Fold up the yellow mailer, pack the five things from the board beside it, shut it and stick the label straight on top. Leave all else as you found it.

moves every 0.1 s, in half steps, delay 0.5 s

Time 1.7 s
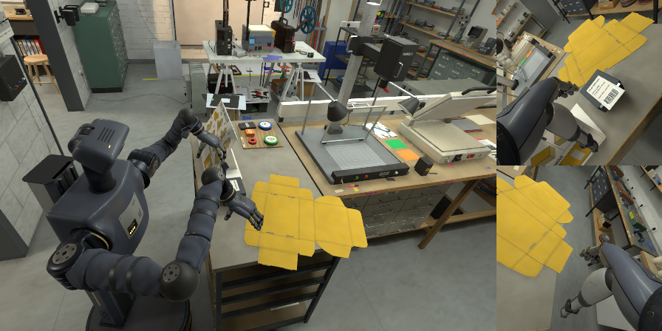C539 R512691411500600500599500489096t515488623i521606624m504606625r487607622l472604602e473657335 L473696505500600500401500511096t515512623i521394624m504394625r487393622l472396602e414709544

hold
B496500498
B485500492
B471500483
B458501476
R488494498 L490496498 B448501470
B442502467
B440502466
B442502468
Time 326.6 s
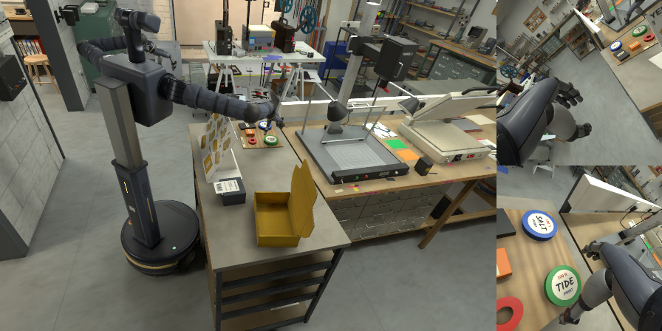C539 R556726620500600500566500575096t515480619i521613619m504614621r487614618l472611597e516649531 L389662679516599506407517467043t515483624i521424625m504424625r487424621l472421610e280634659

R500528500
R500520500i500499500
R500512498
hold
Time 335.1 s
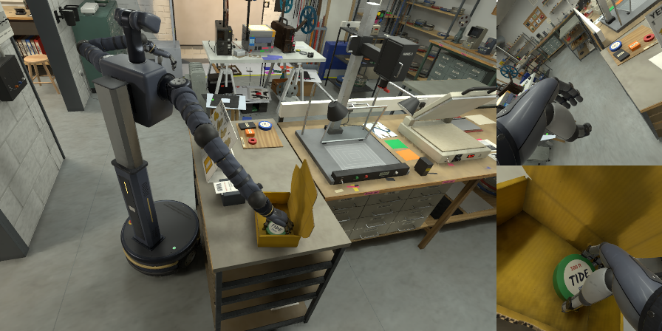C539 R551741442500600500600500505089t515494625i521597625m504599625r488594622l472592608e473644470 L389662679516599506407517467043t515483624i521424625m504424625r487424621l472421610e280634659

hold
hold
hold
hold
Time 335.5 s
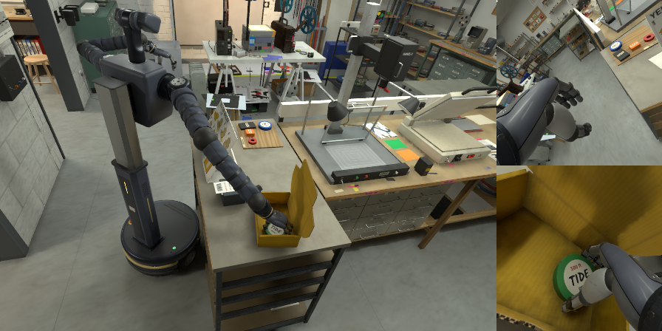C539 R551742442500600500600500505089t515494625i521597625m504599625r488594622l472592608e472647470 L389662679516599506407517467043t515483624i521424625m504424625r487424621l472421610e280634659

R502500502
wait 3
Rt499528502i498483501m501487500
Rt500509502i499494501m500495500r500499500
Rt500499500i500501500m500501500r500501500l500501500
R498500500t500499500i500503500m500502500r500503500l500502499
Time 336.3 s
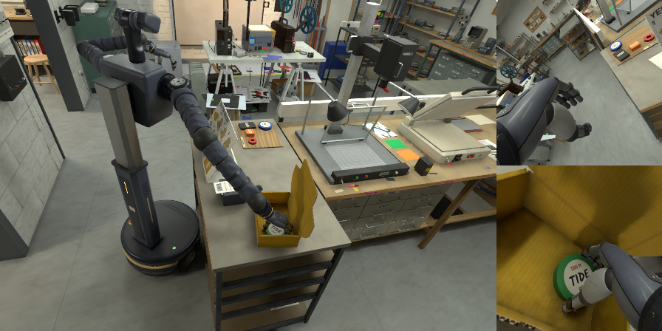C539 R551742442500600500600500505090t514494625i521597625m504599625r487594622l472592608e473647470 L389662679516599506407517467043t515483624i521424625m504424625r487424621l472421610e280634659

Rt500499500i500504500m500504500r500504500l500503499
Rt500498499m500504500r500504500l500505498
Rt501495498i500506499m500506500r500509500l499512494
Rm500504499r500509499l500508496
Rt501499500l500506497
Rr500503499l499505497
hold
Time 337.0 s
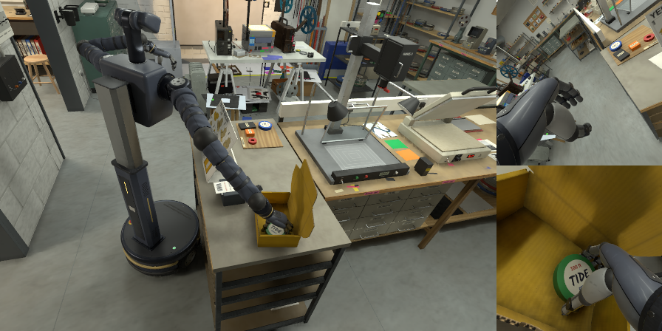C539 R551742442500600500600500505096t514490624i521602625m504603625r487598622l473593608e472647470 L389662679516599506407517467043t515483624i521424625m504424625r487424621l472421610e280634659

hold
R500492500e494498496
R500482500
R498470500e488476490
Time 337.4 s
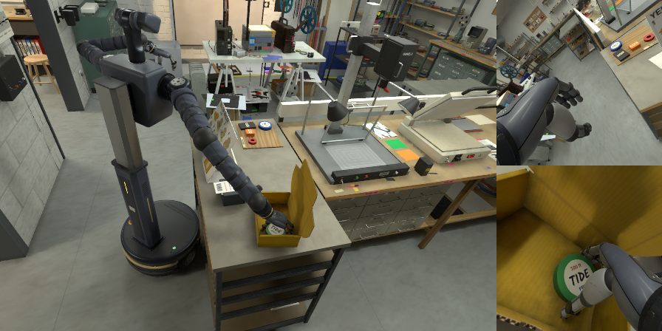C539 R551742442500600500600500505096t515487623i521607624m504608624r487607621l473603603e472647470 L389662679516599506407517467043t515483624i521424625m504424625r487424621l472421610e280634659

R498460500
R498456500
R498456500
R500454500
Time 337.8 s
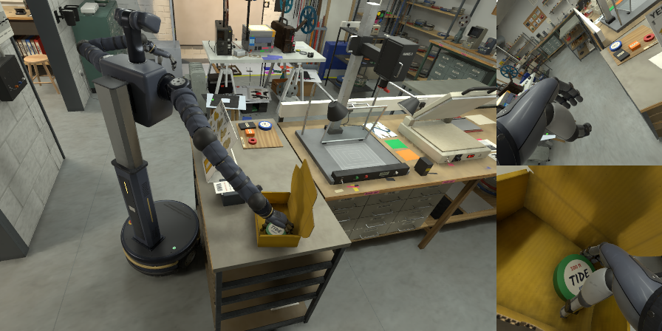C539 R551741442500600500600500505096t515487623i521607624m504608624r487608621l472603603e471646470 L389662679516599506407517467043t515483624i521424625m504424625r487424621l472421610e280634659

R500454500
R498454500
R498456498
R498466500
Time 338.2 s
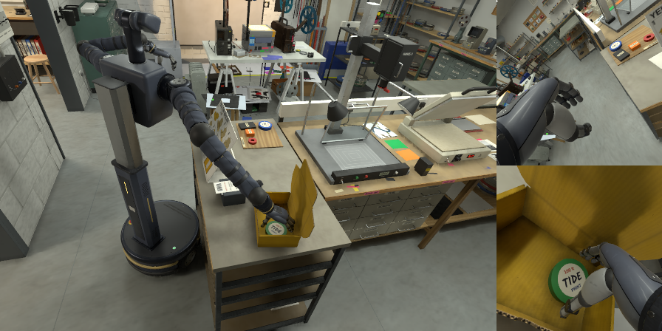C539 R551732442500600499600500505096t515487623i521607624m504608624r487608621l472603603e469638468 L389662679516599506407517467043t515483624i521424625m504424625r487424621l472421610e280634659

R498478502
R500488500
hold
R500500500
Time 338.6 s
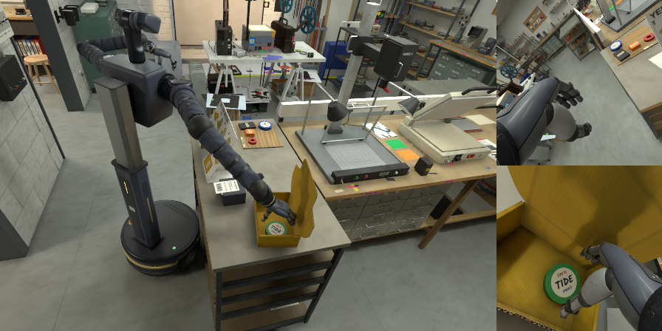C539 R551722442500600499600500505096t515487623i521607624m504608624r487608621l472603603e468629468 L389662679516599506407517467043t515483624i521424625m504424625r487424621l472421610e280634659

hold
Re494506496
Re488516492
Re482522490
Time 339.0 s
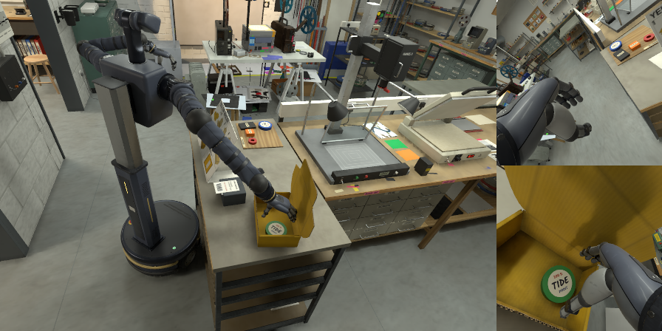C539 R551718442500600500600500505096t515487623i521607624m504608624r487608621l472603603e468626468 L389662679516599506407517467043t515483624i521424625m504424625r487424621l472421610e280634659

Re480524490
Re478526491
Re478532491
Re478534493 Le500504502
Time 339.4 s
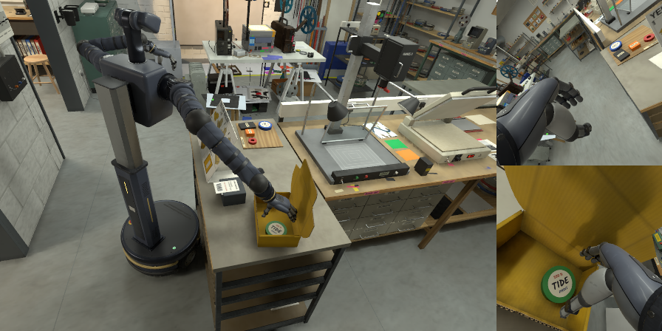C539 R551718442500600500600500505096t515487623i521607624m504608624r487608621l472603603e466628467 L389662679516599506407517467043t515483624i521424625m504424625r487424621l472421610e280634659

Re478536495
Re480538496
Re478544499
Re482550498
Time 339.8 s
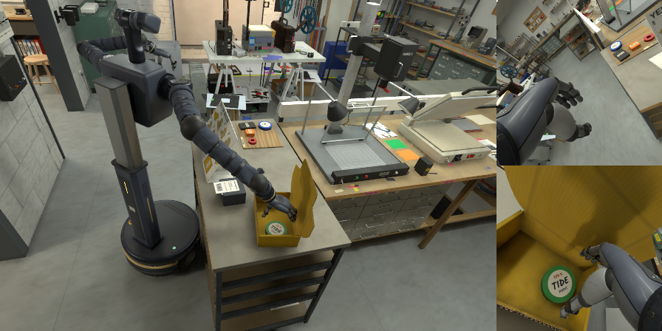C539 R551718442500600500600500505096t515487623i521607624m504608624r487608621l472603603e462634465 L389662679516599506407517467043t515483624i521424625m504424625r487424621l472421610e280634659

Re484550502
Re488552506
hold
Re498516502
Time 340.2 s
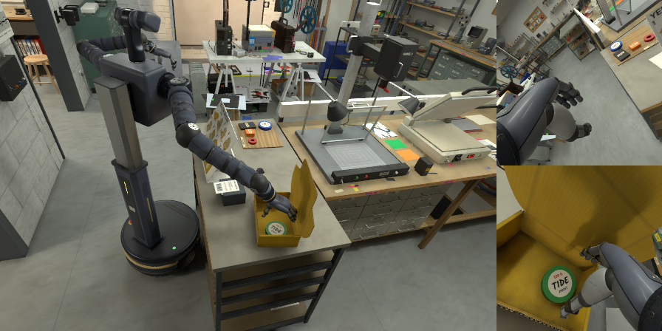C539 R551718442500600500600500505096t515487623i521607624m504608624r487608621l472603603e457642464 L389662679516599506407517467043t515483624i521424625m504424625r487424621l472421610e280633659

hold
R500500500
hold
R500500502
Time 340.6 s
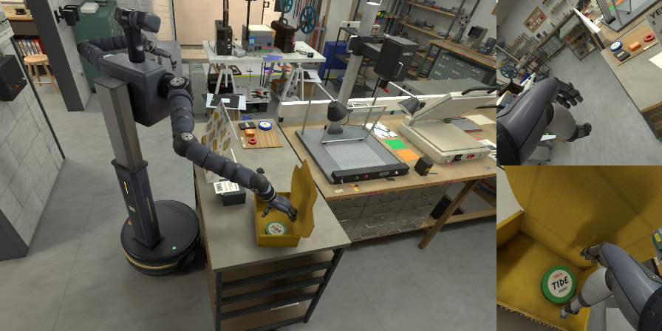C539 R551718442500600500600500505096t515487623i521607624m504608624r487608621l472603603e454652465 L389662679516599506407517467043t515483624i521424625m504424625r487424621l472421610e280634659

R496496508498496498500
R492492516496488494500
R487488526496482490500
R485486536494476488500
R483484542494472486500e470456487
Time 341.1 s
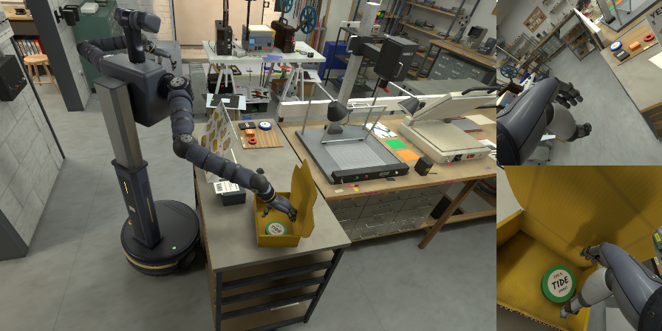C539 R550718442500600500600500505096t515487623i521607624m504608624r487608621l472603603e454653465 L389662679516599506407517467043t515483624i521424625m504424625r487424621l472421610e280634659

R483482546494470484500e482412482
R479484546492472484500e488402488
R479484550494472486500
R479486552496474486500
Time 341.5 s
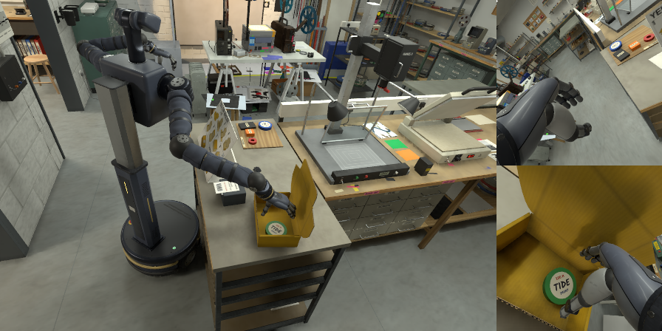C539 R549717446505600497599495515096t515487623i521607624m504608624r487608621l472603603e448653464 L389662679516599506407517467043t515483624i521424625m504424625r487424621l472421610e280634659

R483490556496476486500t500499499l500503498e510428504
R485494558496478488500e516434506
R488494566498480490500e508460506
R490492568500480490500l499503498e502472504
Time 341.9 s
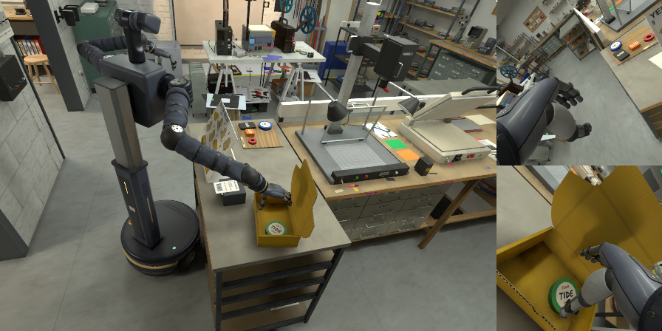C539 R545712458519598493591485539096t515487623i521607624m504608624r487608621l472603603e444636461 L389662679516599506407517467043t515483624i521424625m504424625r487424621l472421610e280633659

R488492568500480488500t500499500i500501499m500501500r500501500l499504498e502478504
R488492568500480488500e502482502
R488494568500482488500e502490502
R488494568500482490500e502492502
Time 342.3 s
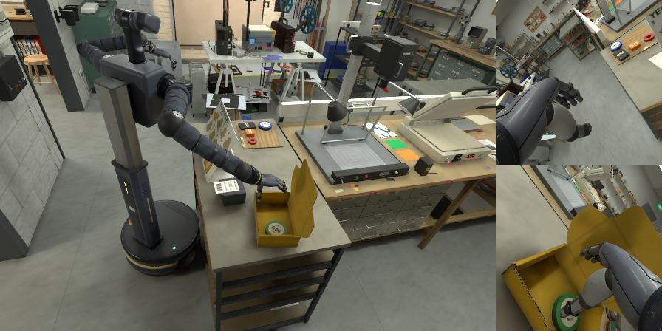C539 R542710471529595494581478554096t515486622i521607624m504608624r487608621l473603603e445624462 L389662679516599506407517467043t515483624i521424625m504424625r487424621l472421610e280634659

R486494568500482490500i500501500r500501499l499502498e500496502
R487492562502482490500
R489494554502484490500l500501499e500506498
R493496544500488492500
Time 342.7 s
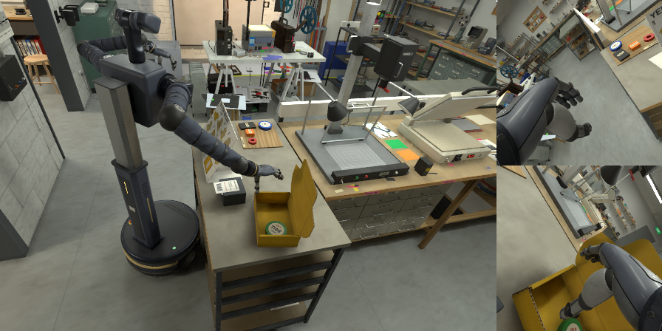C539 R540708486538592499570472565096t515485622i521608623m504608624r487609621l472606601e445620463 L389662679516599506407517467043t515483624i521424625m504424625r487424621l472421610e280634659

R495498534500490496500
R498500518500494498500l499502499
hold
Rl499503498
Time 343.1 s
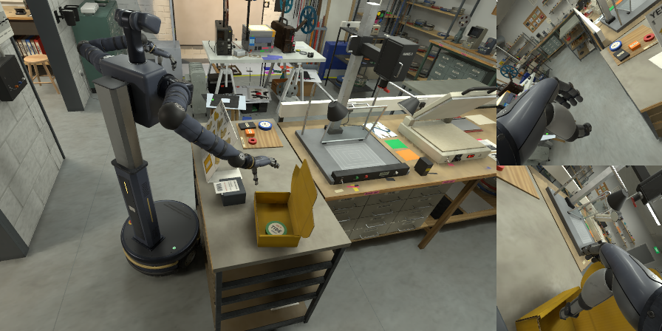C539 R537707500545589504559467573096t515485622i521609623m504608624r487610620l472605602e445620463 L389662679516599506407517467043t515483624i521424625m504424625r487424621l472421610e280634659

hold
Rl500502498
hold
R500498508500502502500l499502498
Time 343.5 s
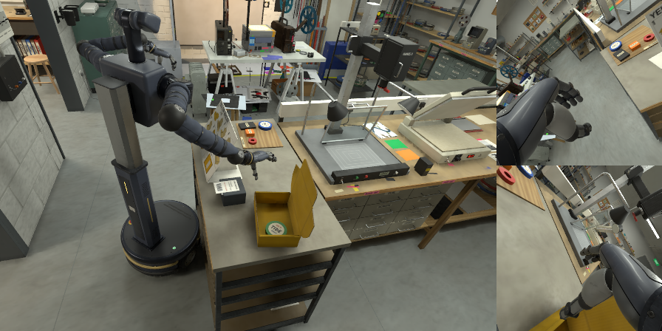C539 R537707505546588506555466576096t515485622i521609623m504608624r487610620l472604602e445622462 L389662679516599506407517467043t515483624i521424625m504424625r487424621l472421610e280634659

R503496524500504504500
R507494540500506508500t500499499m500501499l499502499
R511490556500508512500l500502499
R516490568500510514500l500503498
R516490576500512516500l500503498
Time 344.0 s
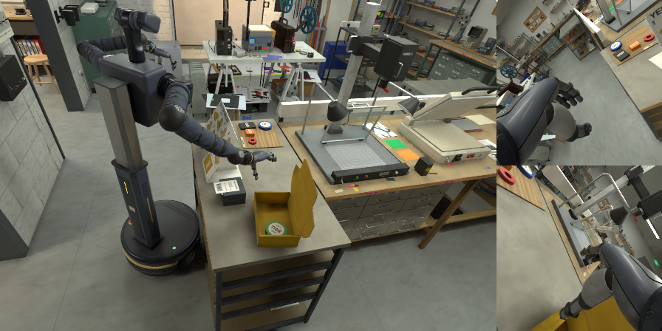C539 R537707505546589506556466576096t515485622i521609623m504608624r487610620l473604602e445621462 L389662679516599506407517467043t515483624i521424625m504424625r487424621l472421610e280634659

R516490580500514516500t500499500i500501499m500501500r500501500
R518490580500514518500l499503498
R518490580500512518500l499501499
R516490580498512516500e564530521
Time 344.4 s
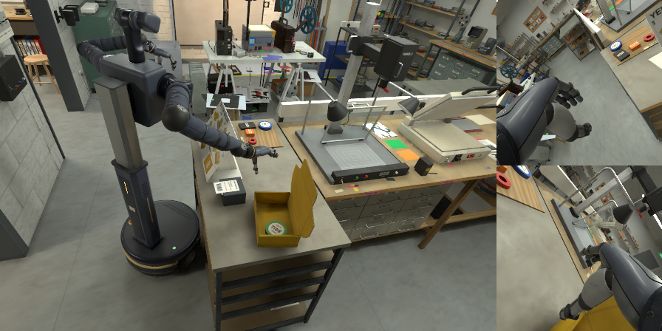C539 R538705516539592503563471572096t515485621i521609623m504609623r487610620l472606601e450622463 L389662679516599506407517467043t515483624i521424625m504424625r487424621l472421610e280634659

R518490580500514516500t500499499m500501499r500501499l500502499
R518488580500514518500l500502498
R518488574500512516500i500501500
R516492568500510514500
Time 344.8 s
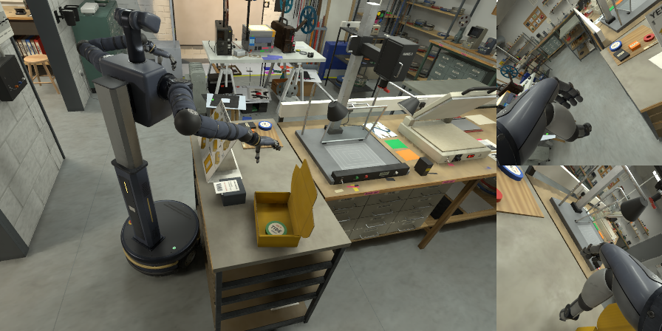C539 R542703535525597500574481565096t515484621i521610622m504610623r487611620l472607600e462626465 L389662679516599506407517467043t515483624i521424625m504424625r487424621l472421610e280634659

R513494556500510512500
R509494544500508510500l499502498
R505496530500504506500
hold
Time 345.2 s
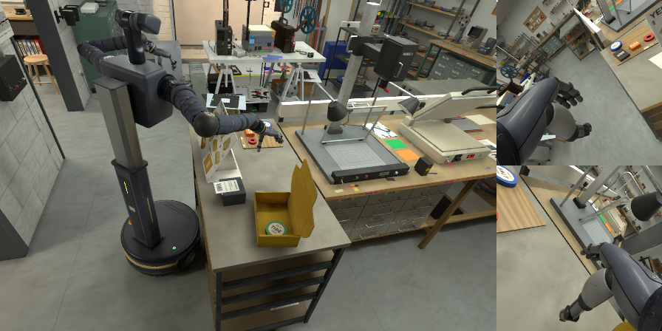C539 R545701550514599498581490558096t515483620i521610622m504611623r487612619l473606601e477631472 L389662679516599506407517467043t515483624i521424625m504424625r487424621l472421610e281635659

hold
R500500498l499504497
hold
hold
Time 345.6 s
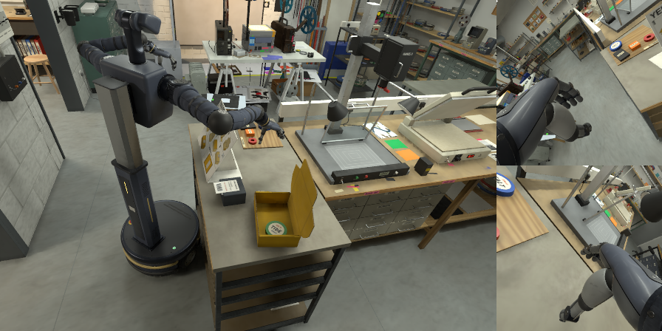C539 R547700560506600498585496553096t515483620i521611622m504611623r487612619l473605602e487632479 L389662679516599506407517467043t515483624i521424625m504424625r487424621l472421610e281635659

R500500516500498500500l500502498
R501502534500496500500
R503502552500496502500
R504502566500494502500l499504497
R504504578500492502500
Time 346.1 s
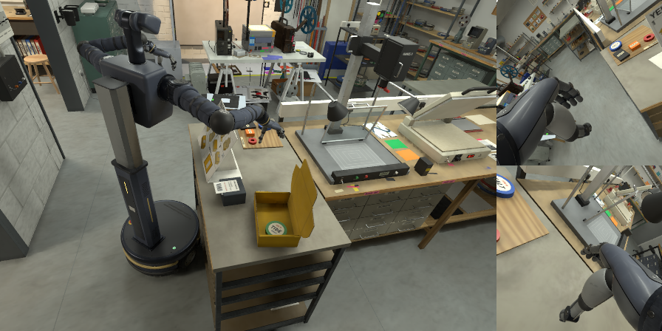C539 R547700560506600498585496553096t515483620i521611622m504611623r487612619l473606601e487632479 L389662679516599506407517467043t515483624i521424625m504424625r487424621l472421610e281635659

R504506584500490502500i500500499m500501500
R502504588500490502500l499502498
R502504588502492502500i500501499
R502506590502492500500
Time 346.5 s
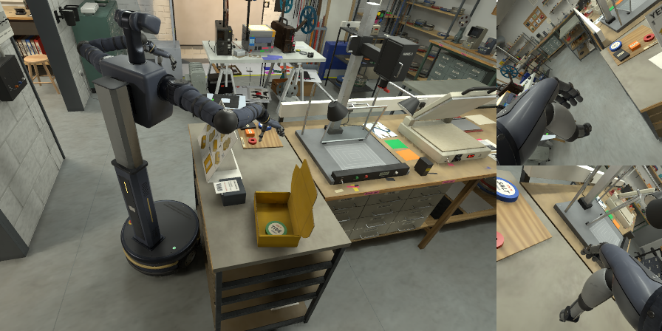C539 R547701569505600498583497555096t515483620i521611622m504611623r487612619l473605602e495633485 L389662679516599506407517467043t515483624i521424625m504424625r487424621l472421610e281635659

R502506590500490500500
R500506588500490502500l499502498e536504575
R500506586502490502500t500499500r501501500
R500506586502490500500e528502573
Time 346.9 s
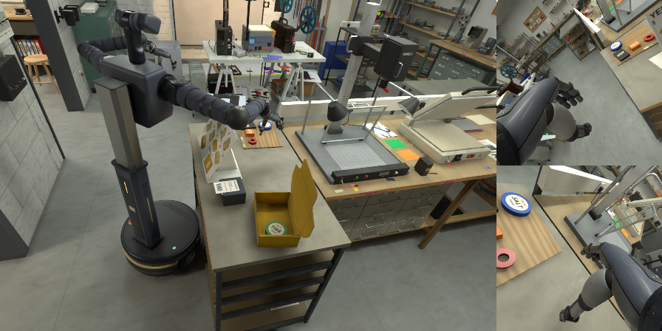C539 R548702587503600498579499561096t515483620i521610621m504612623r487612619l473605602e505636499 L389662679516599506407517467043t515483624i521424625m504424625r487424621l472421610e281635659

R502506586502492500500
R502502588502492502500l499504498
R502508586500490502500
R502512586500490500500l499504497e510504580
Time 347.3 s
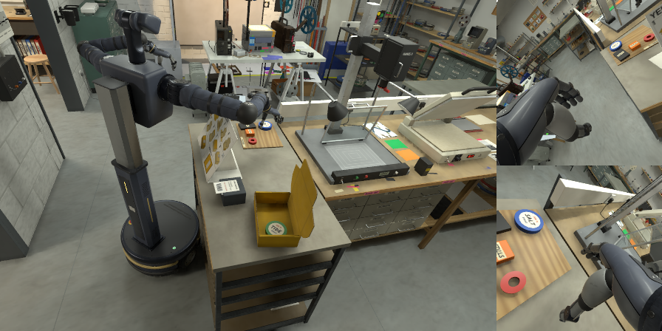C539 R548703606502600499575499566096t515483620i521611621m504612623r487612619l473604602e513637515 L389662679516599506407517467043t515483624i521424625m504424625r487424621l472421610e280634659

R502518582502492500500l499503498
R502522580502492500500
R502528576500492500500l500501499
R504534574500492500500
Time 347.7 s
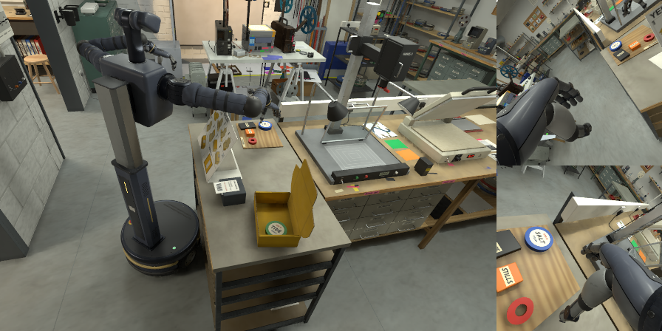C539 R548704625501600499570500571096t515482620i521611621m504612623r488613619l473606601e518639532 L389662679516599506407517467043t515483624i521424625m504424625r487424621l472421610e280634659

R504540570502492500500e488518574
R501542564502494498500
R501536556502494498500
R501530544
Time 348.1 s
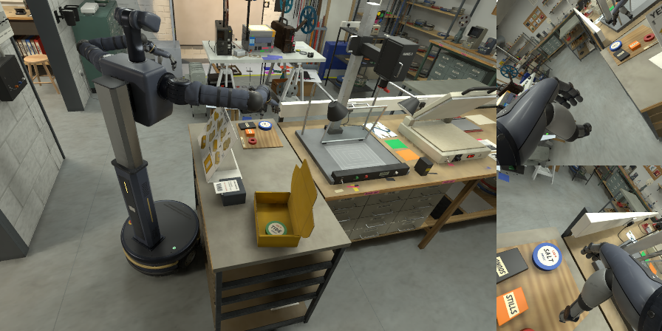C539 R549710645500600499564501577096t515482620i521611621m504612623r488613619l472609599e518641550 L389662679516599506407517467043t515483624i521424625m504424625r487424621l472421610e280633659

R501522532500496500500
R500512518
hold
R502500500
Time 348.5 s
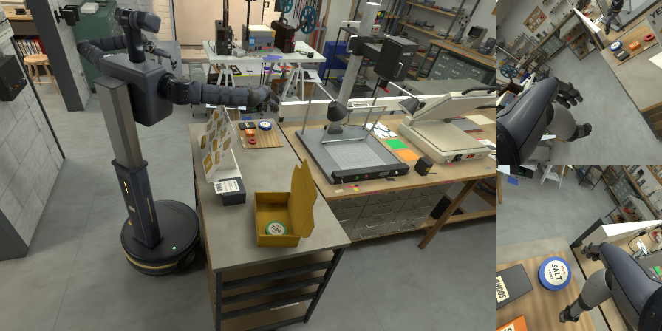C539 R549717658500600500561500579096t515482620i521611621m504612623r488613619l472609598e515646566 L389662679516599506407517467043t515483624i521424625m504424625r487424621l472421610e280634659

hold
hold
R498508500
R500516498
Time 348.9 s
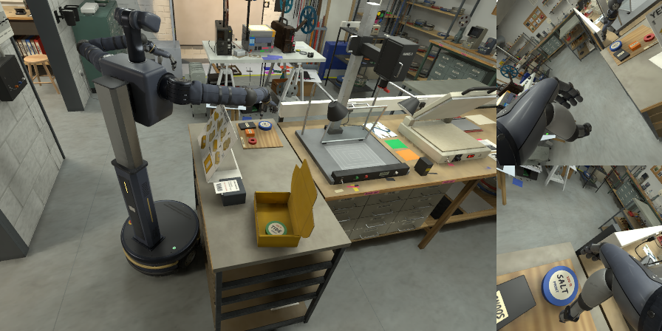C539 R549722664500600500559501581096t515482620i521611621m504612623r488613619l472610598e512649571 L389662679516599506407517467043t515483624i521424625m504424625r487424621l472421610e280634659

R500526496
R500532496
R498536496
R496536498
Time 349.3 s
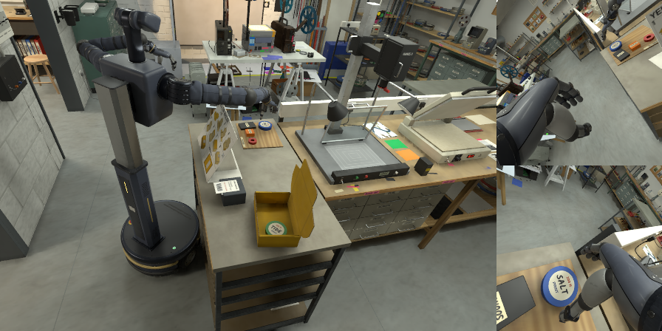C539 R549722664500600500559500581096t515482620i521611621m504612623r488613619l472610598e512649571 L389662679516599506407517467043t515483624i521424625m504424625r487424621l472421610e280634659

R496538500
R500538500
R500538498
R500538498
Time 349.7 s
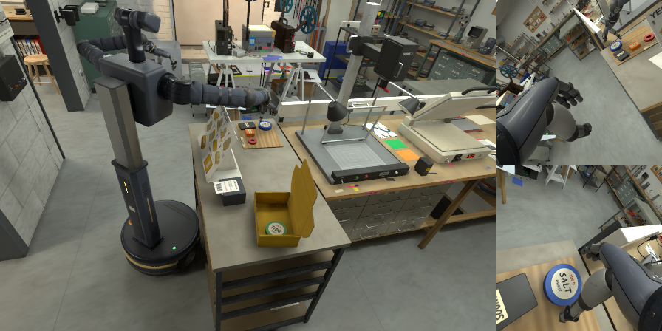C539 R549729663500600500559500581096t515482620i521611621m504612623r488613619l472610598e511653572 L389662679516599506407517467043t515483624i521424625m504424625r487424621l472421610e280634659

R500530498
R498520500e496504508
hold
hold
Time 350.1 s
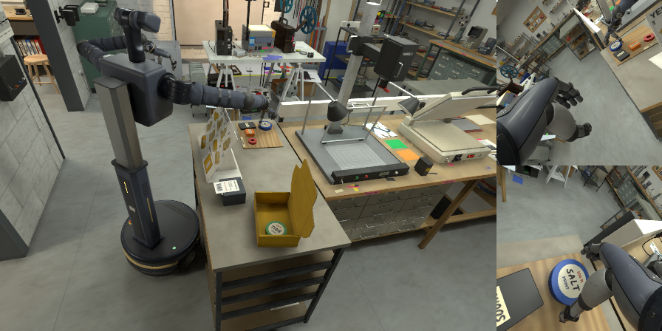C539 R549737663500600500559500581096t515482620i521611621m504612623r488613619l472610598e509657574 L389662679516599506407517467043t515483624i521424625m504424625r487424621l472421610e280634659

hold
hold
hold
hold
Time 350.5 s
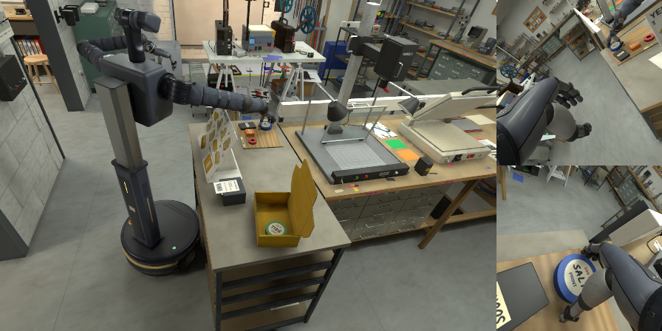C539 R548742663500600500559500581096t515482620i521611621m504612623r488613619l472610598e508659576 L389662679516599506407517467043t515483624i521424625m504424625r487424621l472421610e280634659

Rt500509504i500493504m500491503r500490503l500493505
Rt500513505i500490505m500487503r500486503l500490507
Rt500513503i500488503m500488502l500491506
Rt500504501i500495502m500502500r500497500l500497502
Rt500519503i499491502m500500501
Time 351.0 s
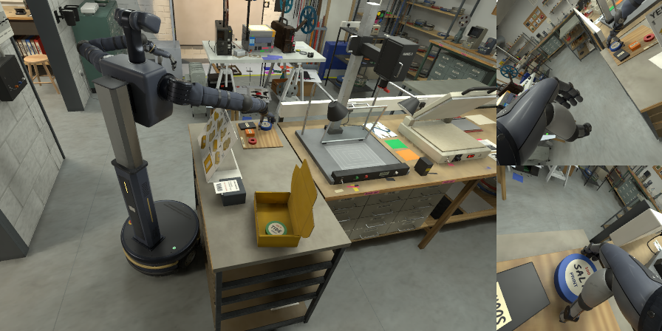C539 R549742663500600500559500581096t515482620i521611621m504612623r488613619l472610598e508659576 L389662679516599506407517467043t515483624i521424625m504424625r487424621l472421610e280634659

R500502500t501538503i499483504m500494501
Rt502549500i499474505m500489501
Ri499474504
Rt502549498i498469504m501485500r500496500l500497502
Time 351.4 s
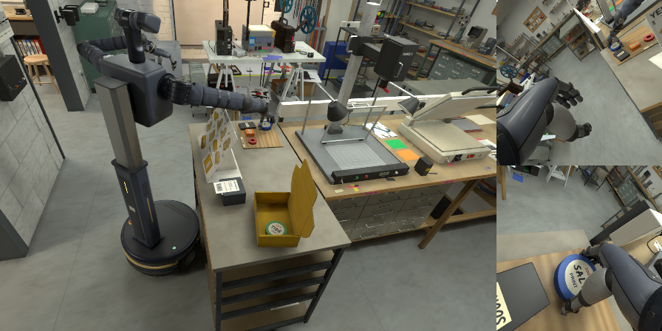C539 R549742663500600500559500581095t515492624i522603625m504601625r488600622l472600605e508659576 L389662679516599506407517467043t515483624i521424625m504424625r487424621l472421610e280634659

hold
R502504500m501483500
Rr500492501
hold
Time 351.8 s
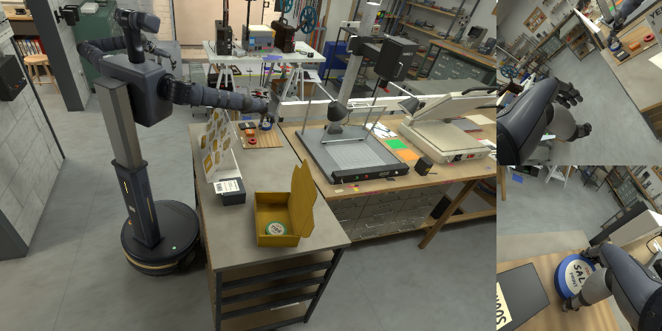C539 R548741663500600500559500581092t515496625i522604625m503602626r488601621l472601604e508659576 L389662679516598506407517467043t515483624i521424625m504424625r487424621l472421610e280634659

R500496498
R500482496500502500500
R500460494
R498440488500504500500
R495428478500506500500
R495424466500508500500
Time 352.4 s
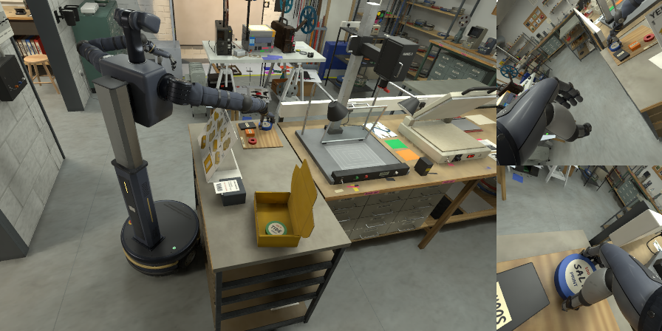C539 R549741663500600500559500581091t515497625i522603625m503602626r487597621l472598606e508659576 L389662679516599506407517467043t515483624i521424625m504424625r487424621l472421610e280634659

R495426456500510500500
R495432448500512500500
R493440440500512502500e516462432
R490450432500512502500
